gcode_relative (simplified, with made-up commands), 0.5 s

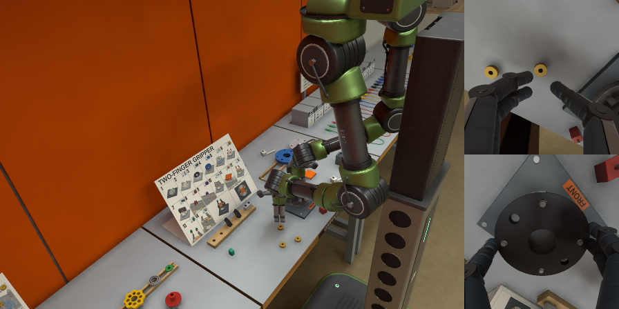R 338 -56 866, 0 1 -100, -78 63 1, 114, tips 0 -66 146, 12 65 147, -12 65 147. L 305 126 875, 0 0 -100, 50 -86 0, 22, tips 0 20 145, 12 -19 146, -12 -19 147. Base. Camera -292 983 1883, 57 -60 -56, -76 -64 -10

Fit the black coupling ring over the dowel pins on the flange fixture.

T1 G91 G1 X0.2 Y0.2 Z-12.0 A0.0 B-0.5 C0.0 S98.8
T2 G91 G1 X0.0 Y0.0 Z0.0 A0.0 B0.0 C0.0 S22.8
